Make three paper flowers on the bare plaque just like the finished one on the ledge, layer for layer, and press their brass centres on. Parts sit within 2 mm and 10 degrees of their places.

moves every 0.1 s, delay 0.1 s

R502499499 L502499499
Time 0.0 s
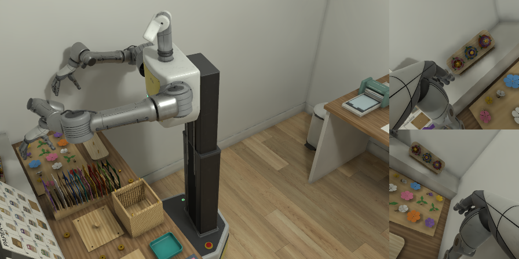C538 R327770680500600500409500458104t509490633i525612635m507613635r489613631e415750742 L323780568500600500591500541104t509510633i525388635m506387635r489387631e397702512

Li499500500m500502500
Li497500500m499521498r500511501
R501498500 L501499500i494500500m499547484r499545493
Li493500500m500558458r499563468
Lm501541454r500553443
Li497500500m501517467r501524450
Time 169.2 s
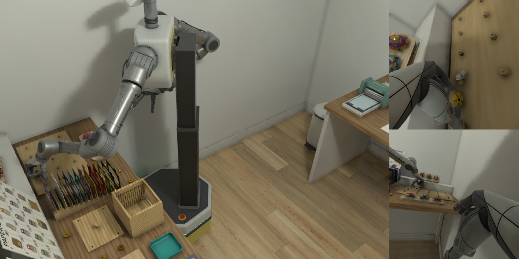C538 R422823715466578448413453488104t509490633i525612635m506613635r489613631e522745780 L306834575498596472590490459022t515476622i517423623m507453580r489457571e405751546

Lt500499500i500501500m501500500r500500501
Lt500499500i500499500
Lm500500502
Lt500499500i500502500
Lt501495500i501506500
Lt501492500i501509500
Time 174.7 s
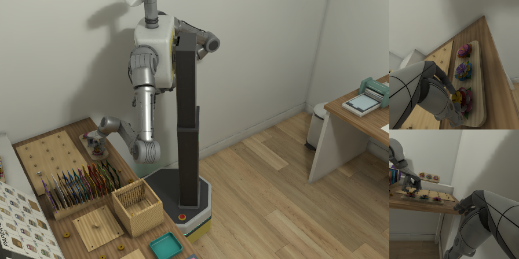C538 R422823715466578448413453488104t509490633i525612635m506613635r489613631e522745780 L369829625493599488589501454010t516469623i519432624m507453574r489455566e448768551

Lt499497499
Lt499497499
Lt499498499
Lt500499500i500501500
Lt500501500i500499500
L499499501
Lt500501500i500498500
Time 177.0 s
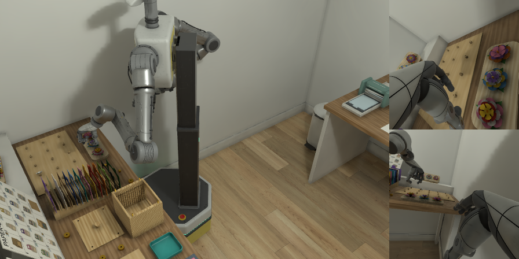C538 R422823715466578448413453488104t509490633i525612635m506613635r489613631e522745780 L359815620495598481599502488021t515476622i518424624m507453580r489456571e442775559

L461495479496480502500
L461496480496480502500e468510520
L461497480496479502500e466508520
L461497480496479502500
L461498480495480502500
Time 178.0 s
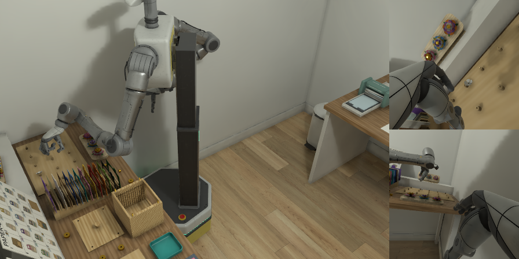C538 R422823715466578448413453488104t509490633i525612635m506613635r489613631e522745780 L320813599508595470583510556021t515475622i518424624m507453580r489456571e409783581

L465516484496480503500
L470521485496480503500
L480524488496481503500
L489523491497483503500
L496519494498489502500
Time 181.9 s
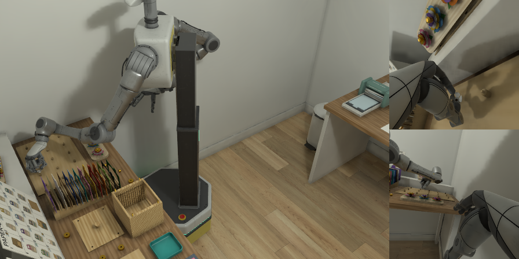C538 R422823715466578448413453488104t509490633i525612635m506613635r489613631e523745780 L302832589518593469549519585010t517468622i518431624m507453574r489455566e389779599

hold
hold
L501503499t500499500i500502500
L500505499t500501500i500501500
L500504499i500499500
Lt500501500
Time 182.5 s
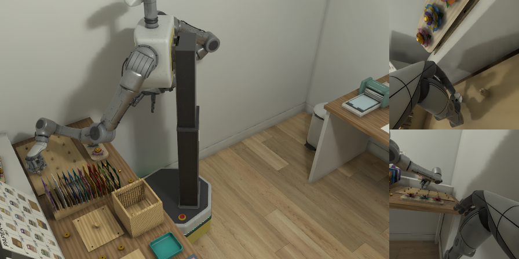C538 R422823715466578448413453488104t509490633i525612635m506613635r489613631e523745780 L302833589518593469549519585010t516469622i518432624m507453574r489455566e388779599

L502500500t500501500i500498500
L502499501t499504500i499495500m500500503r500501502
L502495501t499507500i499492500m500500504r500501504
L502491502t499510500i499490500m500500504r500501504
L502488502t499508500i499492500m500500503r500500503
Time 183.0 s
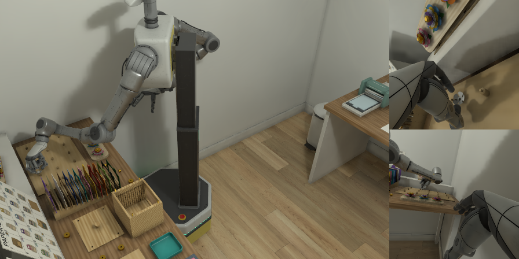C538 R422823715466578448413453488104t509490633i525612635m506613635r489613631e523745780 L302832589518593469549519585019t516474622i517424624m507453578r489456569e389779599

L501488502
L501492501r500500501
L501496500
hold
hold
L500491500t500498500i500502500
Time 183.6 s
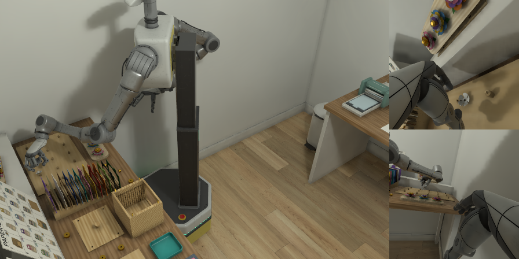C538 R422823715466578448413453488104t509490633i525612635m506613635r489613631e523745780 L303829590518593469549519585028t515480622i516418624m507453580r489457571e389779598

L499484500
L499484501501505499500t500496499i500504499m500500499r500500499
L500491501501510497500t500499500i500502500m500500501r500500501
L501495501502515496500t500497500i500503500
L501497501503517495500t500498500i500503500m500500499r500500499
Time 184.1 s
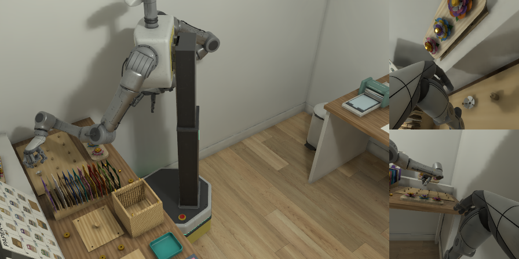C538 R422823715466578448413453488104t509490633i525612635m506613635r489613631e523745780 L302824590518593468555517582024t515477622i517422623m507453579r489457571e390779596

L501498500503519495500t500499500i500501500m500499500r500500499
L501498500503519495500t500499500r499500500
L502498500503519495500m500500501r500500501e509496477
L502498500503519495500
L501498500503519495500
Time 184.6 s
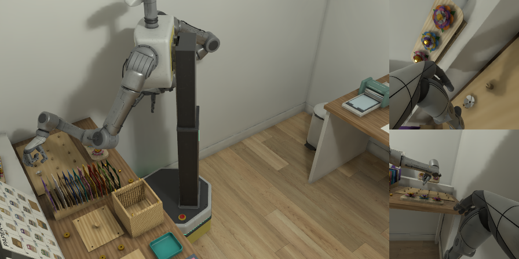C538 R422823715466578448413453488104t509490633i525612635m506613635r489613631e523745780 L302823590516593467580508560022t515476622i517423624m507453580r489457571e395778586

L501498500503519495500
L502498500504519494500
L502497500504518495500
L501496500503518495500
L500497501503519495500
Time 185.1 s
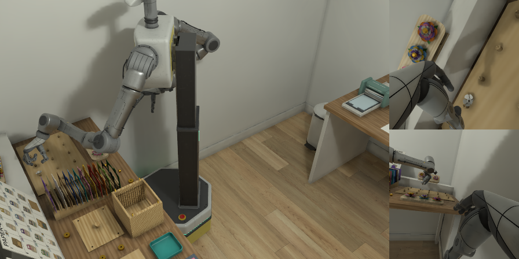C538 R422823715466578448413453488104t509490633i525612635m506613635r489613631e523745780 L302822590514593467595497530021t515475622i517423624m507453580r489457571e398775576

L500497501503519495500
L500497500504519495500e501486479
L500497500504518495500
L500496501504518495500
L500497501503519495500
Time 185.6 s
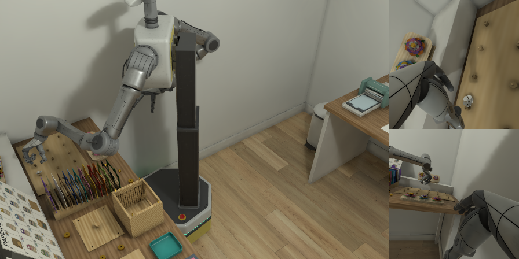C538 R422823715466578448413453488104t509490633i525612635m506613635r489613631e522745780 L302821591511594467599487497021t515475622i517423624m507453580r489457571e399769566

L500498501503519494500
L500500501503519494500
L500500500504518495500
L500501499504518495500
L500500499503519495500
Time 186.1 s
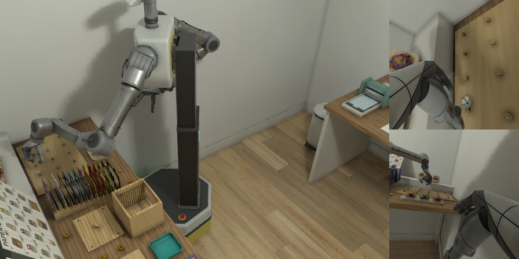C538 R422823715466578448413453488104t509490633i525612635m506613635r489613631e522745780 L301821591510594468591478464021t515475622i517423624m507453580r489457571e397762560

L501500499503519495500
L501500500504519495500
L501500500504518494500
L501501499503518494500
L500501499503519495500
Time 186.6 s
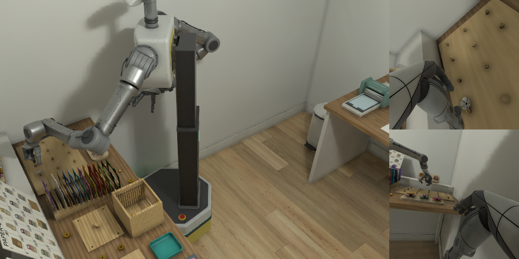C538 R422823715466578448413453488104t509490633i525612635m506613635r489613631e523745780 L301822591508595470571473435021t515475622i517423624m507453580r489457571e393754555

L500501499503519495500
L501500500503519494500
L500499501503518494500
L501500501503518494500
L501500500503519495500
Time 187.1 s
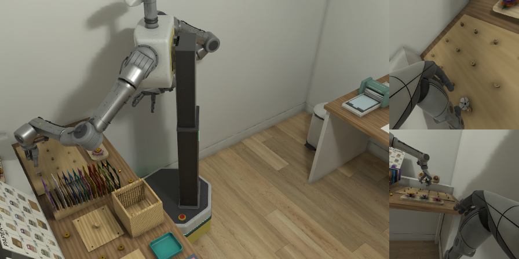C538 R422823715466578448413453488104t509490633i525612635m506613635r489613631e523745780 L301823590507596472542472414021t515475622i517423624m507453580r489457571e386748556

L501500500503519495500
L501501500503518495500
L501503499502515495500
L500505498501512496500
L501510497500507498500
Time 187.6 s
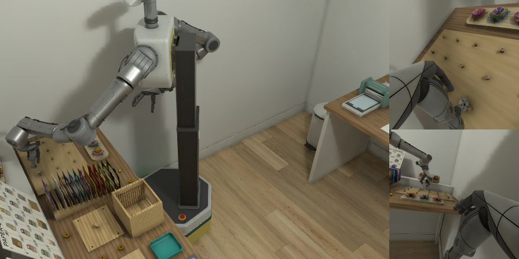C538 R422823715466578448413453488104t509490633i525612635m506613635r489613631e523745780 L301824590507597475511474404021t515475622i517423624m507453580r489457571e378746561

L501512497
L502509498
L501503499500500500500
hold
hold
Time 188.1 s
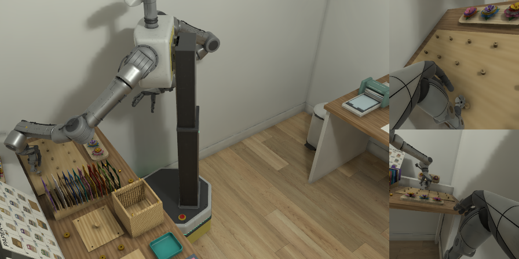C538 R422823715466578448413453488104t509490633i525612635m506613635r489613631e523745780 L301829589507596475504474403021t515475622i517423624m507453580r489457571e376747564

hold
hold
L502505500
L502511499
L502513499
L501511498499500500500
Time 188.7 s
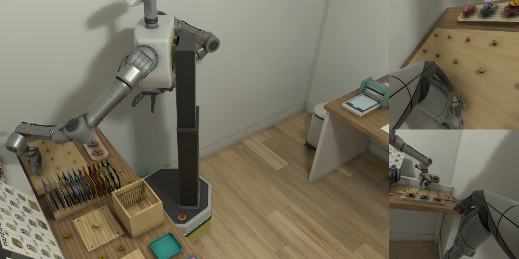C538 R422823715466578448413453488104t509490633i525612635m506613635r489613631e523745780 L301832589508597475504475403021t515475622i517423624m507453580r489457571e376748565

L501506498
hold
hold
L501499501
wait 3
L501499501
hold
